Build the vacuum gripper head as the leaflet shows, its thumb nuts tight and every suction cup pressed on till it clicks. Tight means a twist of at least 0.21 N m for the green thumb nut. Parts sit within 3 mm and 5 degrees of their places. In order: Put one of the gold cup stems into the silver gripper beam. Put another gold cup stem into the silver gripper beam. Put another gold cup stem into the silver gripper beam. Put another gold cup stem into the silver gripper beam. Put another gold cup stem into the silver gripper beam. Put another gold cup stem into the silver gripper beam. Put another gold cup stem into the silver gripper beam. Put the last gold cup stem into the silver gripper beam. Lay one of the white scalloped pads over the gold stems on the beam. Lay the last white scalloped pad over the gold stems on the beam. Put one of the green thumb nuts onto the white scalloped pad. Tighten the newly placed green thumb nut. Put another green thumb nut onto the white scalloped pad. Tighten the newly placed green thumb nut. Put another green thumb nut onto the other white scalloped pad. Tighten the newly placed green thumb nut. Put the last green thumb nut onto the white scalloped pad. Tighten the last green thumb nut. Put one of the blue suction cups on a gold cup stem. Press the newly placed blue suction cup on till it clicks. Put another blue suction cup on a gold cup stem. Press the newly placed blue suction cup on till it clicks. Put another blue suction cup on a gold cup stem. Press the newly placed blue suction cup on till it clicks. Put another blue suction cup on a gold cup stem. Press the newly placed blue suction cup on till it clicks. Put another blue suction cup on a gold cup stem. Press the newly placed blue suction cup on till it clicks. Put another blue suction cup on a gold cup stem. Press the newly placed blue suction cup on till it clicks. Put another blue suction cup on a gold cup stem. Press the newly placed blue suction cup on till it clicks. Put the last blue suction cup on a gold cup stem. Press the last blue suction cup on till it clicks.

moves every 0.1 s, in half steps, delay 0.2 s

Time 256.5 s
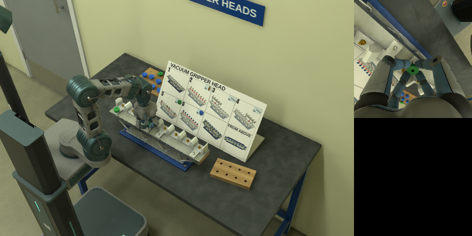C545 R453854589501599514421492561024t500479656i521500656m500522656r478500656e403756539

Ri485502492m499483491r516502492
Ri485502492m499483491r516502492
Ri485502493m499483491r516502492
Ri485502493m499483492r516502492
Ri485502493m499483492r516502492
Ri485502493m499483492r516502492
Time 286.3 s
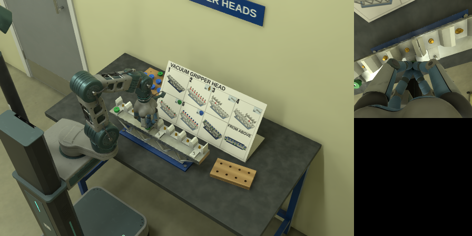C545 R453854589501600500471500404008t500486658i513500657m500513657r487500657e405757546

hold
Rt500504498i503500500
Ri503500501
R498508500
R498502500i501500500
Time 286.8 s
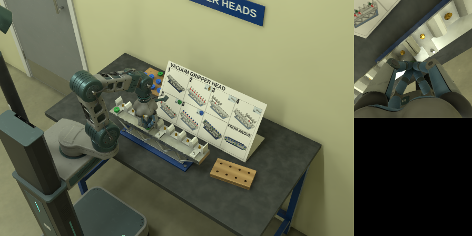C545 R453854589500600500449500414008t500486658i513500657m500513657r487500657e405757546

R498496500500496500500t500505499i499500500
R498494500500478500500t500501500i498500499
R500496500500454500500t500498501r501500500
R500500500500428500500
R500500500500408500500
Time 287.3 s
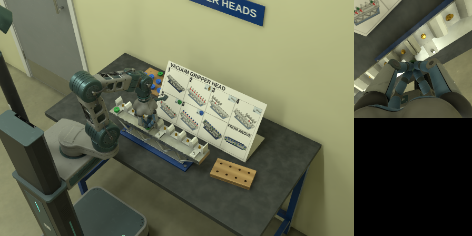C545 R453854589500600500455500411005t500489657i515500658m500513658r485500658e405757546

R500500500500398500500i499500500m500500499
R500500500500396500500
R500500500500396500500
R500500500500396500500r501500500
R500500500500396500500
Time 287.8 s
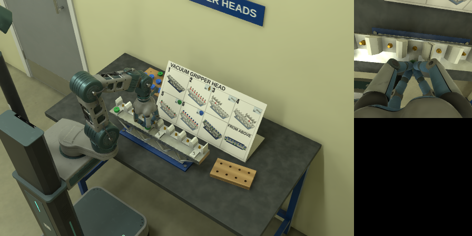C545 R453854589500600500533500406007t500487657i514500657m500513658r486500658e405757545

R500502500500396500500
R500500500500396500500
R500500500500396500500
R500500500500396500500
R502500500500396500500
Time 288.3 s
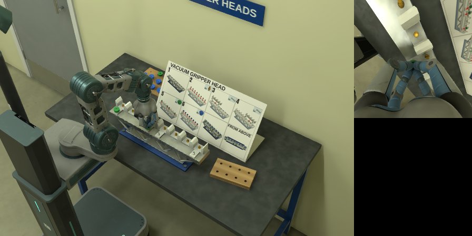C545 R453854589500600500596500471007t500487657i513500658m500513657r487500658e406757544

R500500500498396500500
R500502500498396500500
R500502500500396500500
R500500500500396500500
R500500500500396500500
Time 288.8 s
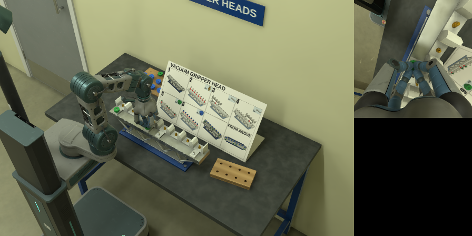C545 R453854589500600500579500561007t500487657i513500658m500513657r487500658e406757544

R500500500498396500500
R500500500498396500500
R500500500500396500500
R500500500500396500500
R500500500500396500500
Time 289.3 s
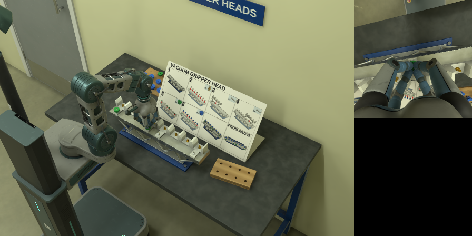C545 R453854589500600500497500600007t500487657i513500658m500513657r487500658e406756544

R500500502500396500500
R500500500500396500500
R498500500500396500500
R498498500500396498500
R500498500500396498500
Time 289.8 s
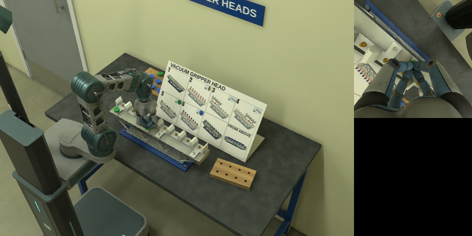C545 R453854589500600500417500556007t500487657i513500658m500513657r487500658e407756544

R500500500500400500500
R500500500500416500500
R500502500500436500500
R500504500500464500500
R500508500
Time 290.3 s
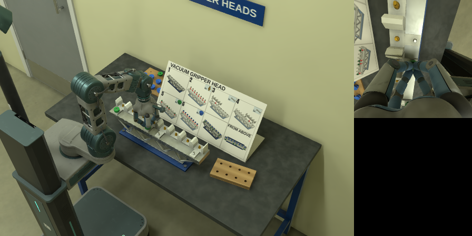C545 R453854589500600500404500471007t500487657i513500658m500513657r487500658e407756544

R500510500
R500512500500504500500
R500512500500524500500
R500512498498548500500
R500512498498574500500
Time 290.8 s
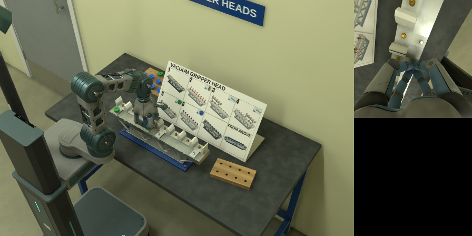C545 R453854589500600501410500457007t500487657i513500657m500513657r487500658e407756544

R500512498500596502500
R500512498500606502500i499500500e508502500
R500512498500606502500
R500512498500606500500r499500500
R500512498498608502500
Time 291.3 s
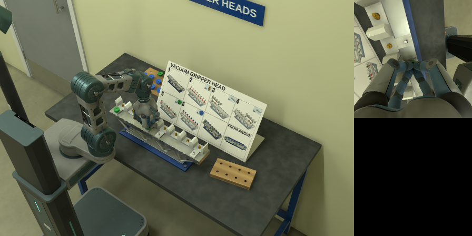C545 R453855590500600500402500522007t500487657i513500657m500513657r487500657e407757544

R500512498498608502500
R500512498500606502500
R500512498500606500500
R500512498500606500500
R500510498500606502500t500499501i500500501m500499501
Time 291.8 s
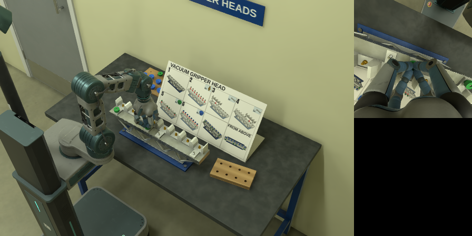C545 R453855590501600500452500588007t500487657i513500657m500513657r487500657e407757544

R500510498500608502500
R498510498500608502500
R499512496500606500500
R499512496500606500500r501500500
R498512498498606502500e508500502
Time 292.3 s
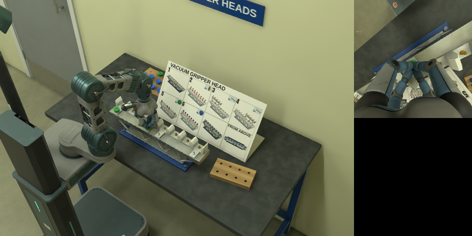C545 R453855590500600501552499586007t500487657i513500658m500513658r486500657e407756544

R498512498500606502500
R498512498500606502500
R498512498500608502500
R498512498500608502500
R496512497500606502500m500500499
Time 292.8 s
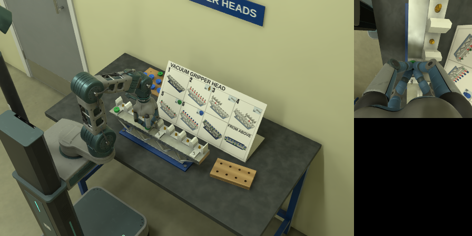C545 R453855590501600501600499509007t500487657i512500658m500513658r487500657e407757544

R496512499500606502500t500498501i501500500
R496512499500606502500
R498512500500606502500
R498510500500606502500
R498510500500606500500
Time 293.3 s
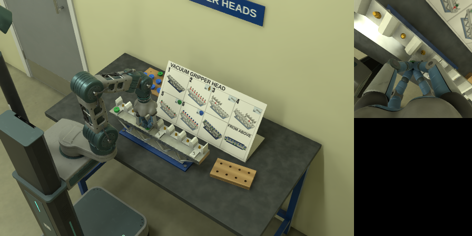C545 R453855589501600500565500424006t500488657i513500657m500513657r487500657e406757545

R498510500500606500500i501500501m500500501e504500503
R500510500500604502500t500497501r499500501
R500510498500588502500
R500510500498568502500
R498510500498538500500i502500501
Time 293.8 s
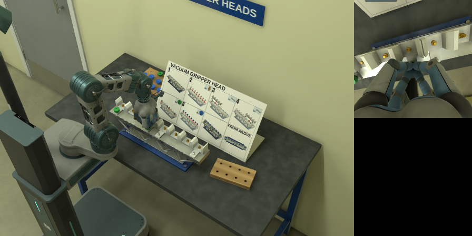C545 R453855590501600501487501401006t500488657i513500657m500513657r488500657e406757545

R498510500500516500500
hold
hold
R498506500m500502501r498500501
R498500500
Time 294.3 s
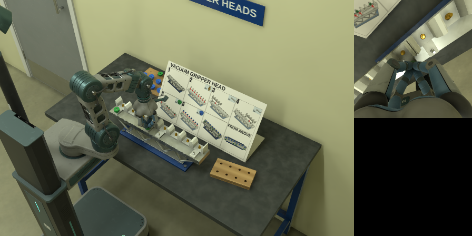C545 R453855590501600501449501414007t500486657i513500657m500512657r488500657e405757546

R498496500t500499501i502500501
R498494500500498500500t500494500i507500500m500507500r493500500
R500496500500480500500t500489500i512500500m500512500r488500500
R500498500500458500500t500490499
R500500500500434500500
R500500500500418500500
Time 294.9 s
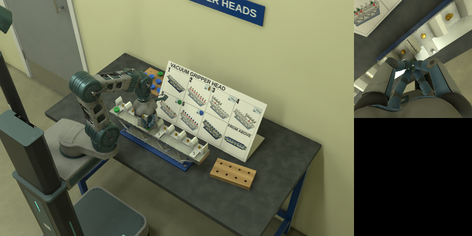C545 R453854590500600500454501411019t500480658i519500658m500518658r482500658e405757545

R500500500498410500500
R500500500498408500500
R500500500500408500500
R500500498500408500500
R500500500500408500500
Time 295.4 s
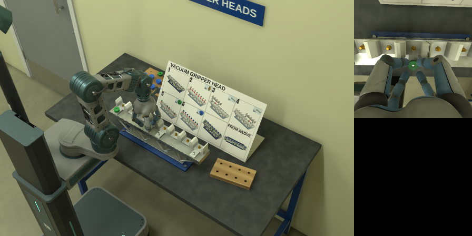C545 R453854590500600500524500403032t500474657i526500658m500525658r475500658e405757545

R500500500500410500500i500500499
R500502500500424500500
R500500500500444500500
R500500500500470500500
hold
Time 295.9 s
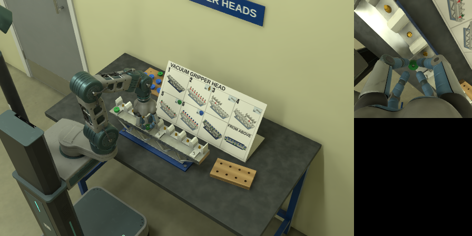C545 R453854589501600500586500449032t500474657i526500657m500525658r475500658e405757544

R500500500500498500500
hold
hold
R502504502
R501508504
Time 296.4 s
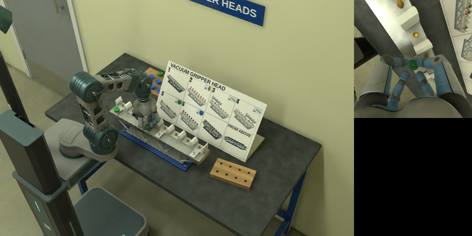C545 R452854589500600500592500462032t500474657i526500657m500525658r475500658e405757544

R501512504
R500514502
R500516500
R500514498
R500508498r500500499
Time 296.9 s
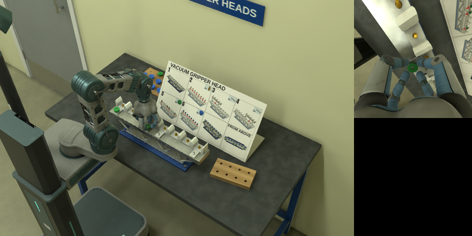C545 R453856590500600500592500461032t500474657i526500657m500525658r475500658e407756546

hold
hold
Rt500505500i496500500m500494499r505500500
Rr504500500
Ri496500500m500494499r504500500
R500500502t500499500i496500501m500500499r499500500
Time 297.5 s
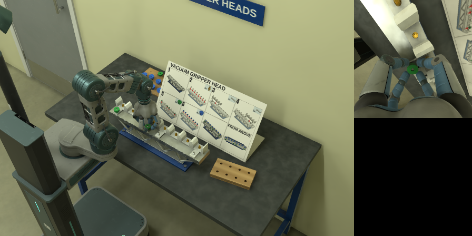C545 R453858590500600500592500461030t500475657i525500657m500525658r475500657e407756546

Rt500502499i499500500m500498499r502500499
Rt500509496i489500495m500487494r513500494
Rt500516492i480500488m500476488r524500488
Rt500517491i476500486m500473485r527500485
R500500500t500518491i475500485m500471484r529500484
Rt500519490i474500484m500470482r530500482
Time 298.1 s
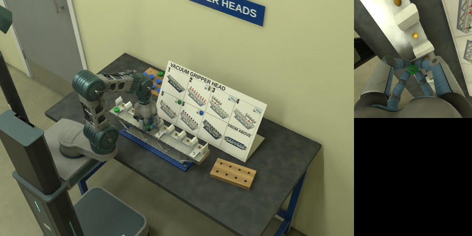C545 R453858590500600500592500461023t500479657i520500657m500521657r478500657e407756546

R500500500500506500500r529500483
R500500502500516500500
R500500500500528500500
R500500500500538500500e505500497
R500500500500546500500
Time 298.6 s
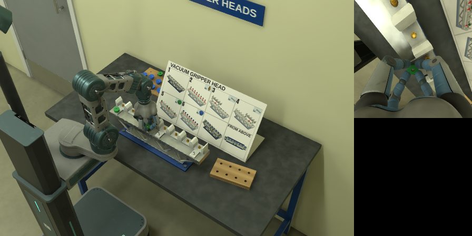C545 R453858590501600500589499455022t500479656i520500656m500521657r478500657e408756547

R500500500502548500500
R500500500500544500500
R500500500500534500500
R500500500500522500500
R500500500502512500500
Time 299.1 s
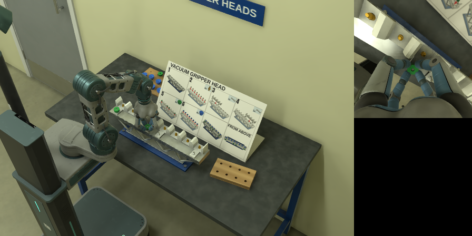C545 R453858590501600500566499425022t500479656i520500656m500521657r478500657e408756546

hold
R500500500500502500500
hold
hold
R500500500500512500500
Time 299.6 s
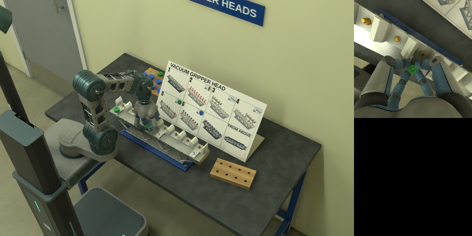C545 R453858590500600500561500421022t500479656i520500656m500521657r478500657e408756546

R500500500500520500500t500518491m499471483
R500500500500518500500m499471483
Rm499471482
Rm499471482
Rm499471482
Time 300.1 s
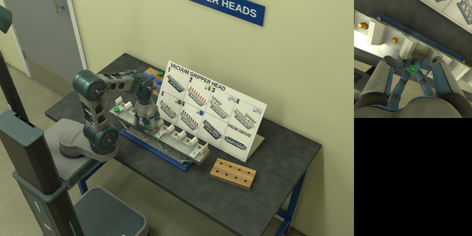C545 R453858590500600500554500416023t500479657i520500656m500521657r478500657e408756547

Rm499471483
Rt500509496i486500493m499484493r516500493
Rt500501500i501500500m500501500r499500500
Rt500498500i502500500m500502500r498500500
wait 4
R500498502
hold
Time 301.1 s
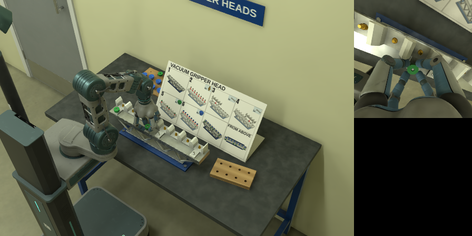C545 R453858590500600500553500415028t500477657i522500657m500524658r475500657e408756547

R500498500m500499499
Rr501500499
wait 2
R498480500
R498458500
R496446501r501500500
R495448507500498500500t500497500i504500500m500504500r497500500
R489460516500488500500t500496501m500504501r497500501
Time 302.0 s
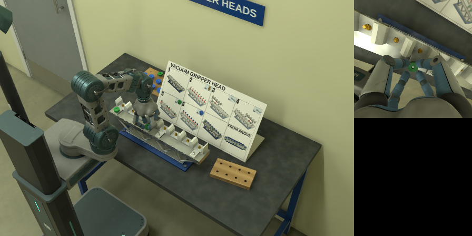C545 R453854590500600500553500415027t500477657i522500657m500523657r476500657e406756545

R481470525500478502500i505500501
R473480535500468502500
R467484545500462500500m500501500
R462486548500460500500
R460486547500460500500
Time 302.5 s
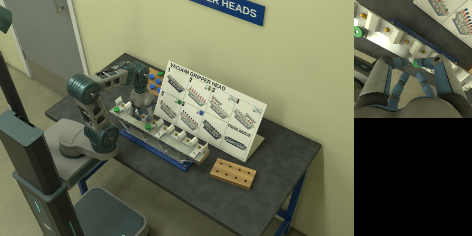C545 R449844595500600500565500424034t500473658i527500657m500527657r473500657e403757543

R462486548500460502500
R462486550500462502500
R462486550500462500500
R462486548500460500500
R466486548500460500500
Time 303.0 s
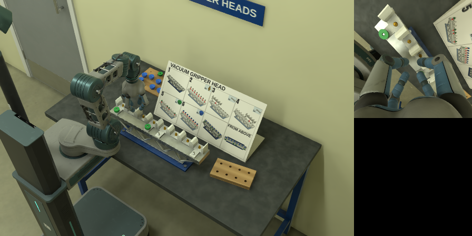C545 R439840607500600500588500452035t500473658i527500657m500527657r473500657e406757545

R470490549500462502500
R472492552500462502500
R475494554500460500500
R481496555500460500500
R485500558500462500500
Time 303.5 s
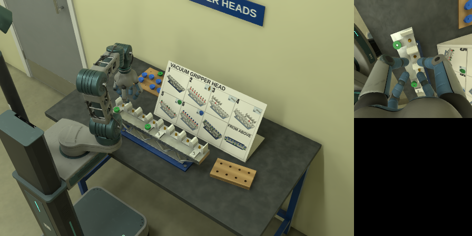C545 R430837620500600500599500485035t500473658i527500657m500527657r473500657e410757553

R490500561502462500500
R493502566502460500500
R499504569500460500500
R505508570500462500500
R511512571502462500500
